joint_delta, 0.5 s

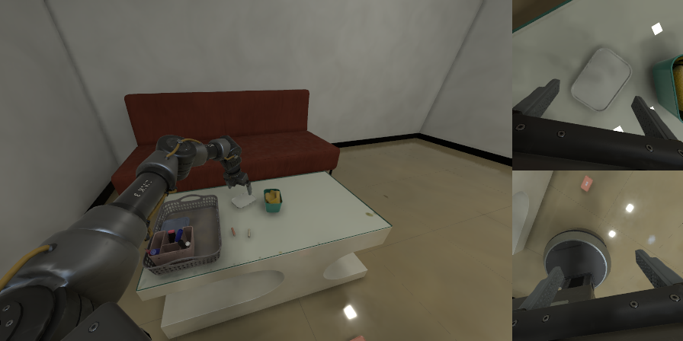R joints 156 41 -104 139 -69 55 -167, 300 -240 805, 0 0 -100, 0 -100 0, 110. L joints 98 34 -122 49 -55 16 115, 719 462 512, 30 1 -95, 4 -100 0, 110. Torso joints 319. Camera 130 43 1040, 76 42 -50, 48 -88 0

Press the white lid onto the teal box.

L443453442380582632321500
